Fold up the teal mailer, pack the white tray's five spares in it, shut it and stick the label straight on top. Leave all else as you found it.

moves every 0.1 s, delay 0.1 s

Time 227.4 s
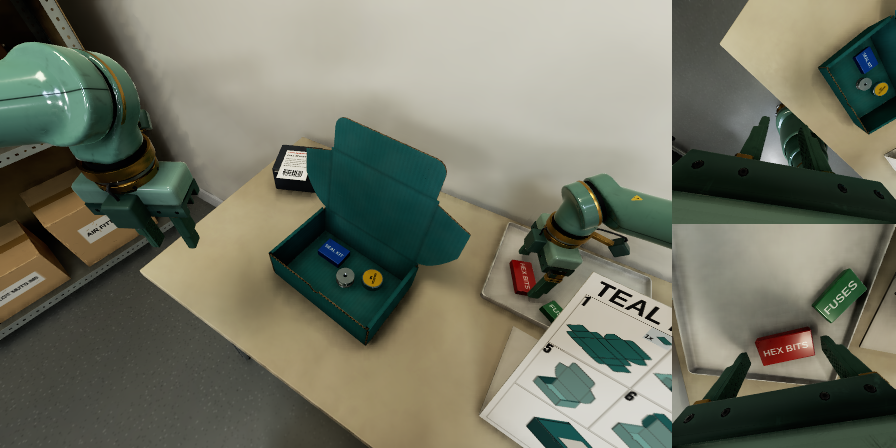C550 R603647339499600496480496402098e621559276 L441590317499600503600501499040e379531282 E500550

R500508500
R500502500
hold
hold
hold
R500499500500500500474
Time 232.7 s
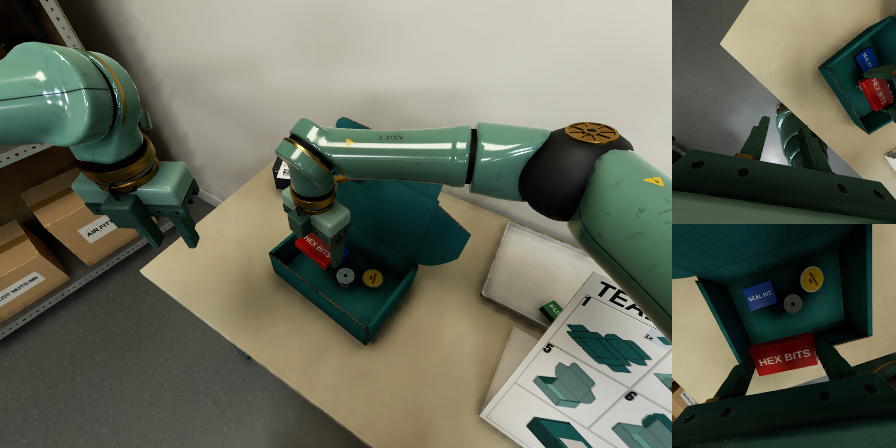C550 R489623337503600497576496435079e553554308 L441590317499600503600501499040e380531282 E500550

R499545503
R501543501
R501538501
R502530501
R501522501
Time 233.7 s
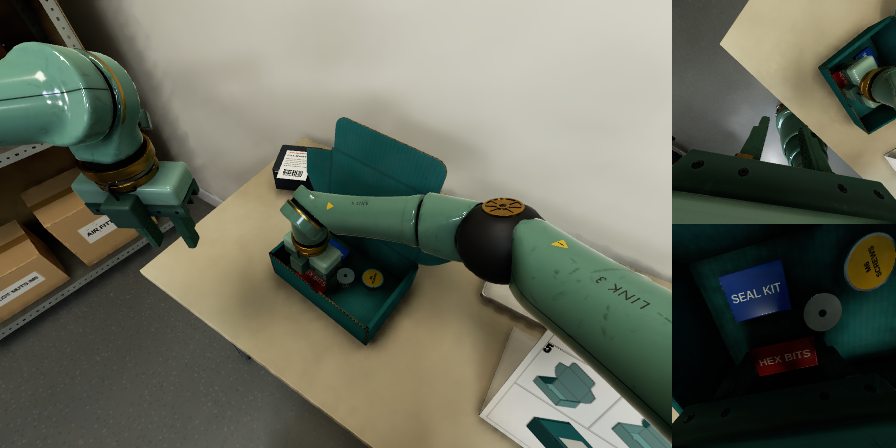C550 R487651338502600498577497436079e545569302 L441590317499600503600501499040e379531282 E500550

hold
hold
R500500500500500500514
R500500500500500500509
hold
R500500499
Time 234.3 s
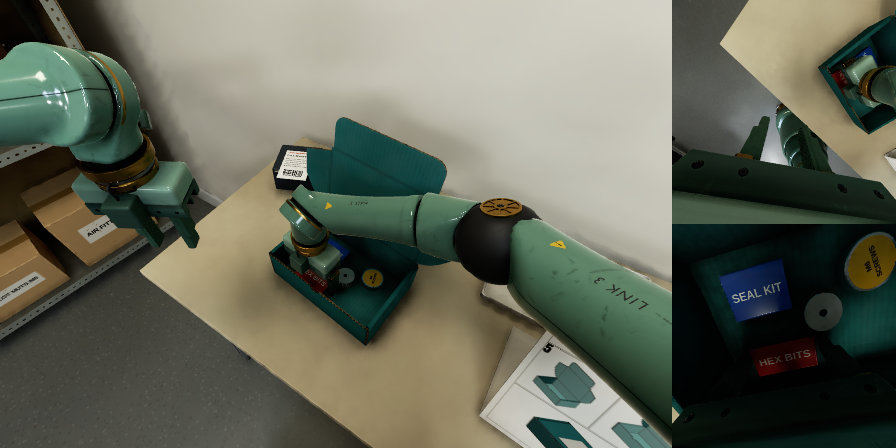C550 R487651338503600498577496436091e545569302 L441590317499600503600501499040e379531282 E500550

R500494499
R500485500e507494503
R500473500
R499462499
R500456499
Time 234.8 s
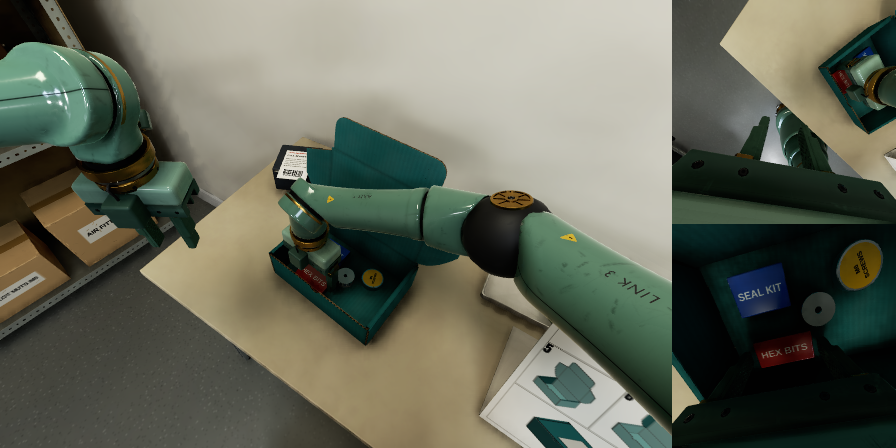C550 R487645338502600498577497436088e547566304 L441590317499600503600501499040e379531282 E500550

R500454500
R506456498500502500500
R514459492500506500500
R524466486499509500500e534484504
R532475482499512501500
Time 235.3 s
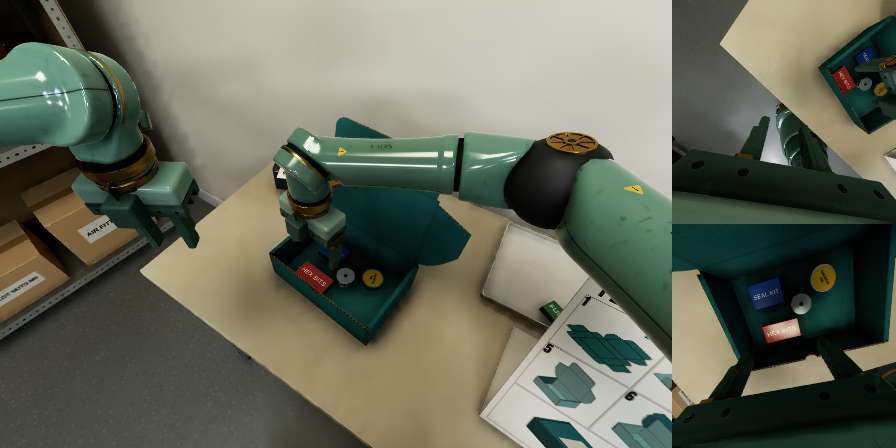C550 R491619336502600499573498432088e561550309 L441590317499600503600501499040e379531282 E500550

R537481480499515501500
R539483478499516500500
R538483478499515500500
R538483479498515500500
R538482480498515500500
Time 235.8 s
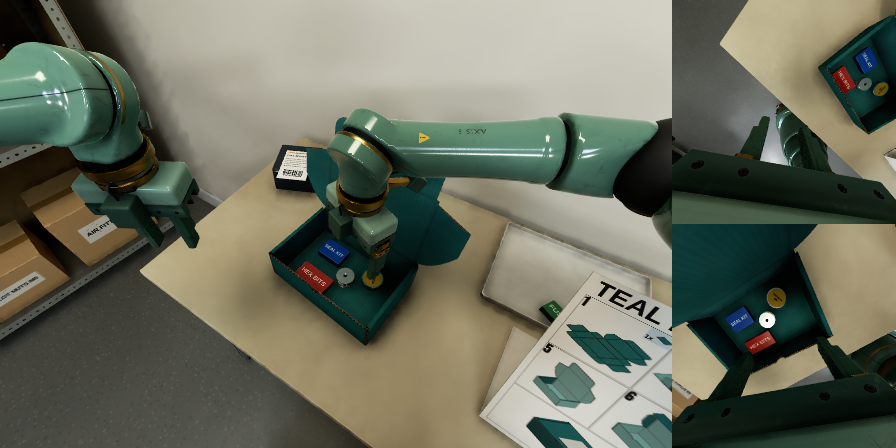C550 R509610326500600498555499416088e580546307 L441590317499600503600501499040e379531282 E500550

R539481480499515501500
R539481479499515501500
R538481478498515500500
R538482479498515500500
R540483481499515500500e537497472
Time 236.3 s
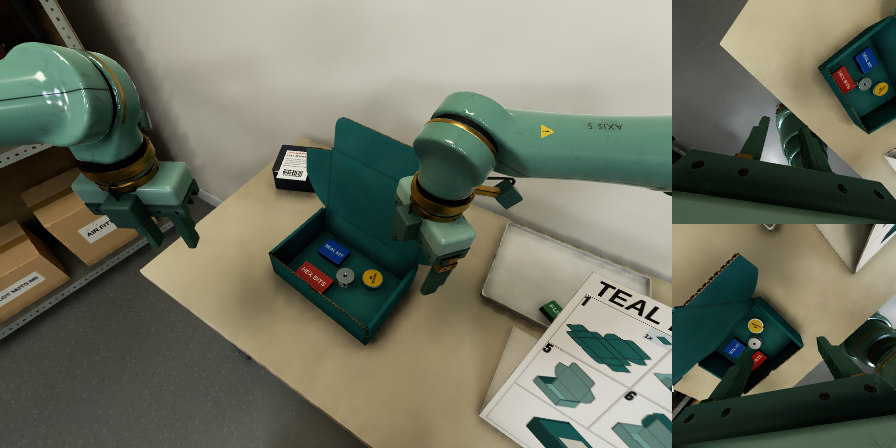C550 R530600315497600497529498404088e603542298 L441590317499600503600501499040e379531282 E500550

R542487488499512500500
R542493501499508500500
R541496514
R540498522
R539500525499499499500
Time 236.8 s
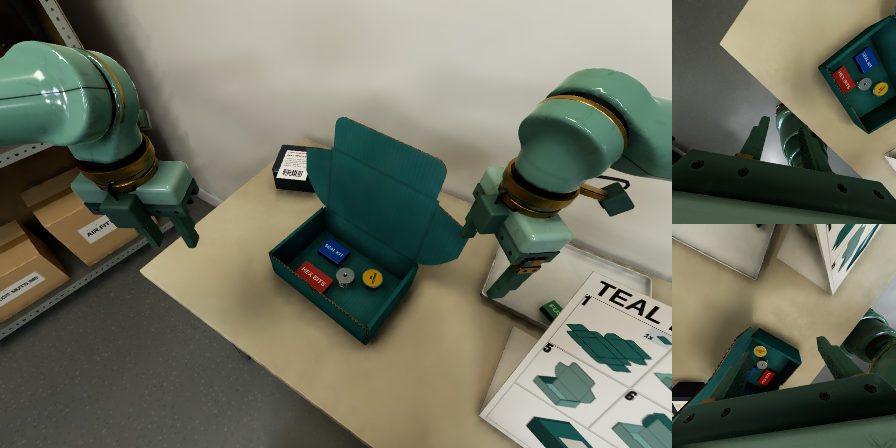C550 R552593313496600497511497401088e621540282 L441590317499600503600501499040e379531282 E500550

R540501527500498499500
R540501527
R540500527500499499500
R539503525500498499500
R539507521501497499500
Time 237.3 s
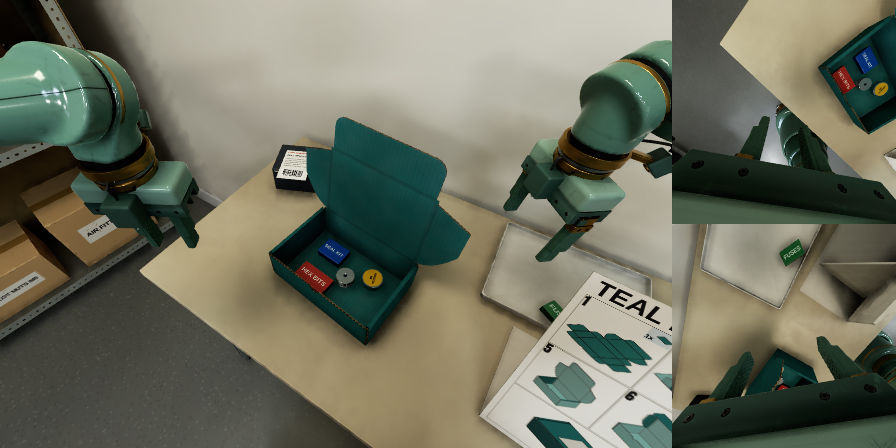C550 R576594329496600496514496401088e626538274 L441590317499600503600501499040e379531282 E500550

R538513512501495500500
R537522500500493501500
R535529491500492501500
R532531487500492501500
R532531487500491501500
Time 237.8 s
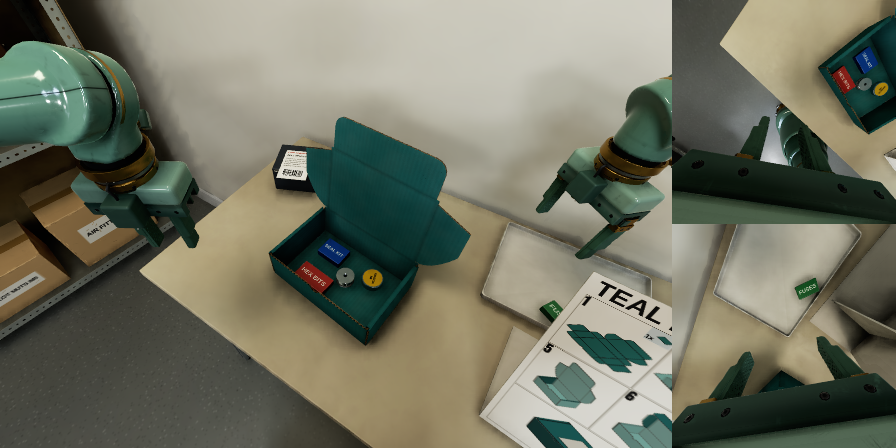C550 R594603332495600495524496403088e630540268 L441590317499600503600501499040e379531282 E500550

R532530488500491501500
R531531488500492501500
R528532487500492501500
R520534487500494501500
R509535487500497500500
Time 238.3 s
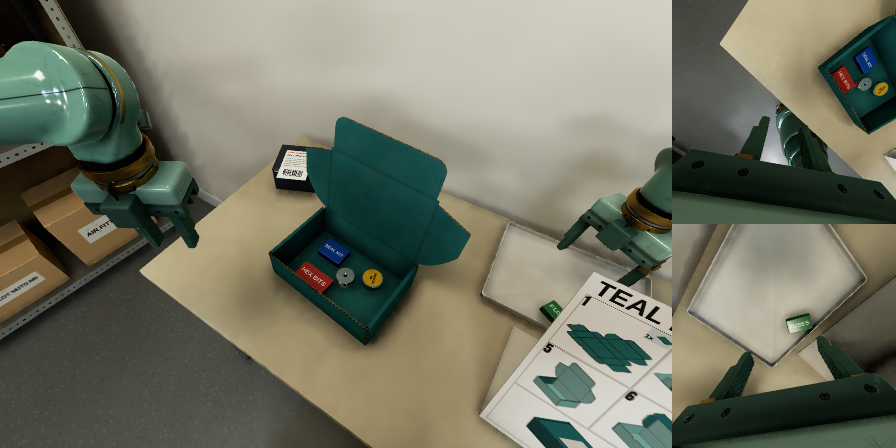C550 R611621325494600494540497408088e633545259 L441590317499600503600501499040e379531282 E500550

R502531489500499500500
R498523492
R498513495
R498505498
hold
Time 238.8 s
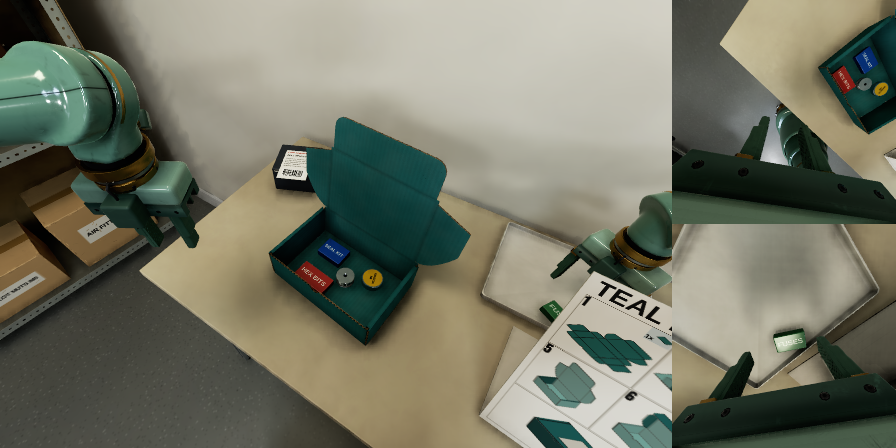C550 R613636320493600493543497410088e633549258 L441590317499600503600501499040e379531282 E500550

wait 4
R500499500
hold
hold
R497512495500499500482
R494526491
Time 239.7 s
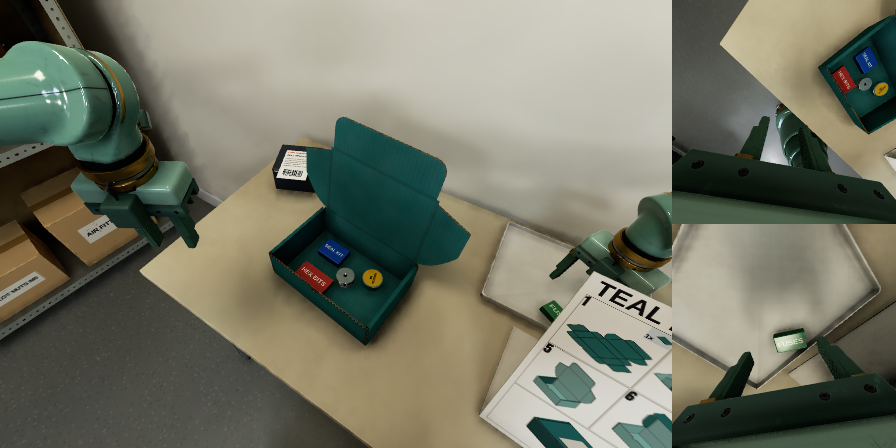C550 R612638319494600493543497410088e633549259 L441590317499600503600501499040e379531282 E500550

R495532492
R498530495
R500520498
R500509499
hold
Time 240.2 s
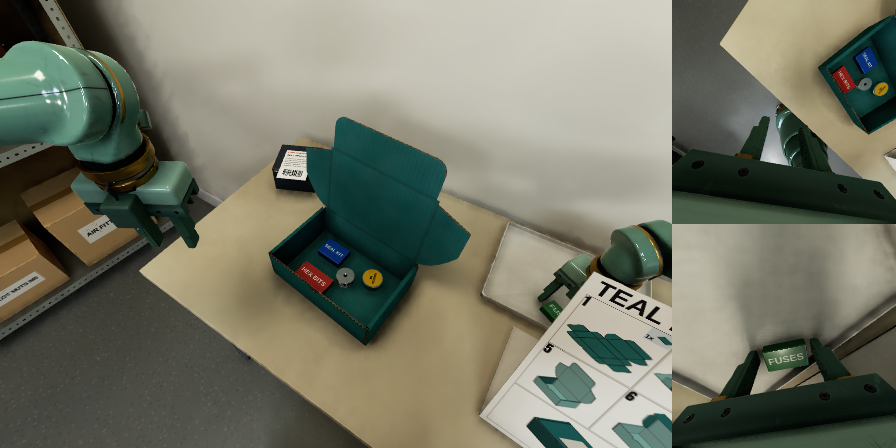C550 R611651317493600493543497410070e631555261 L441590317499600503600501499040e379531282 E500550

R500500500
hold
hold
R500500500500500500479
hold
hold
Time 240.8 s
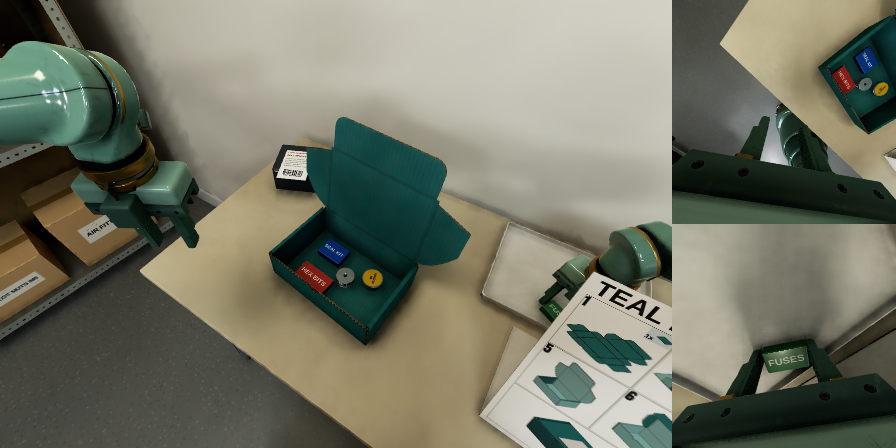C550 R611651317493600493543497410055e631555261 L441590317499600503600501499040e379531282 E500550

hold
hold
R500500499500501500493
R500500499500501500504
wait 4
R501490502
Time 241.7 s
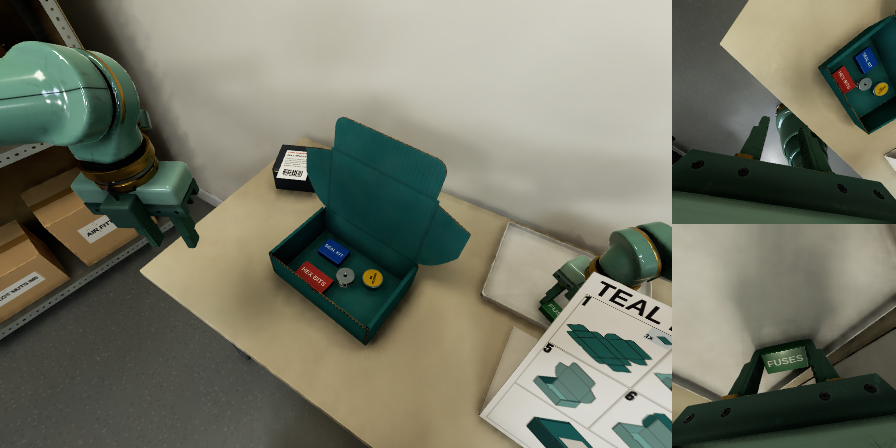C550 R611651317493600493543497410055e631555261 L441590317499600503600501499040e379531282 E500550

R502478505
R504466509e503484498
R505458511
R500455511500501500500
R494456511500502499500
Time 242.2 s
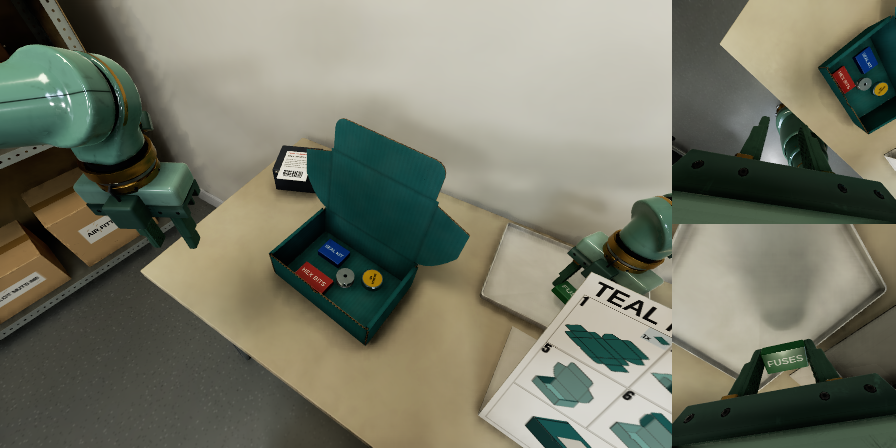C550 R613636322493600494542497409055e632549260 L441591318499600503600501499040e379531282 E500550

R484460512500505499500
R475464513500507499500
R471466513500508499500
R471466513500509499500
R470466512500509498500
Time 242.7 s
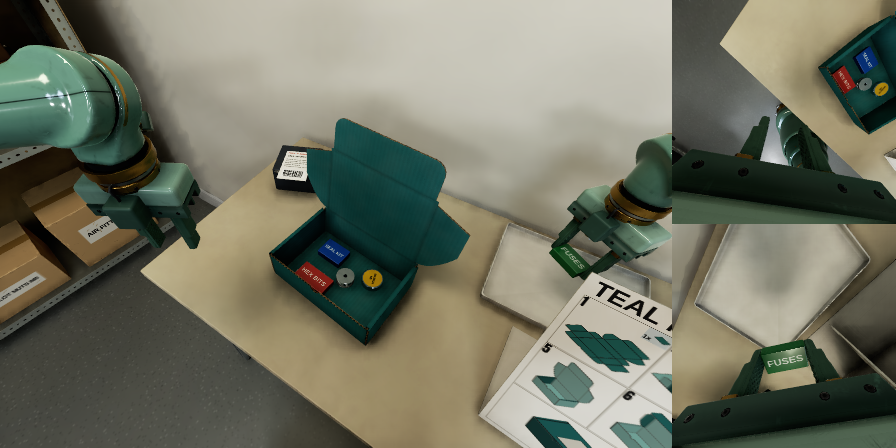C550 R600613329495600495530497405055e631543264 L441591317499600503600501499040e379531282 E500550

R469466511500508498500
R469467510500508499500
R469469508500508499500
R466477497500506500500
R462486486500504500500
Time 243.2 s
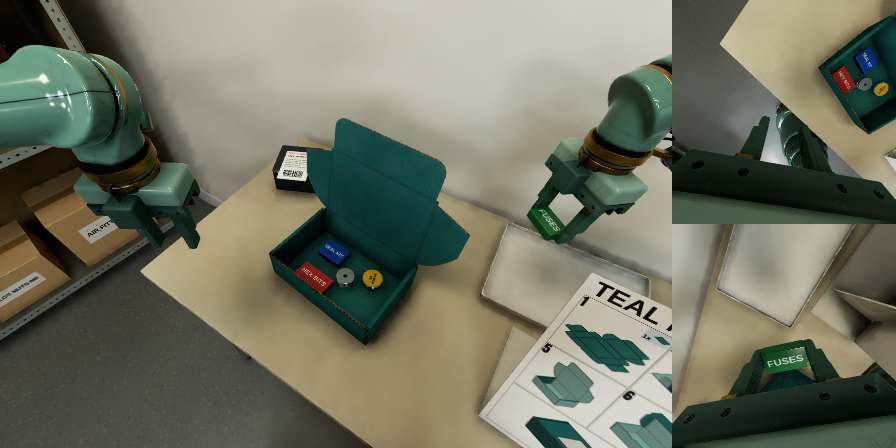C550 R585597334497600496516497401055e627540272 L441591317499600503600501499040e379531282 E500550

R462493478
R462496474500501501500
R461497472500501501500
R461498471499501501500e492499511
R461499471499501501500
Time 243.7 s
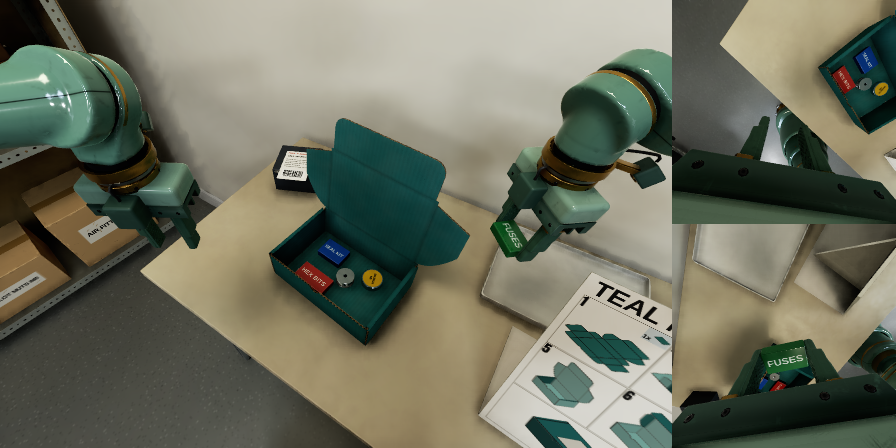C550 R563594321497600497512497401055e624540277 L441591317499600503600501499040e379531282 E500550

R461500473
R460504478500497500500
R459508486500493500500
R462513497500488500500
R467517506500484500500
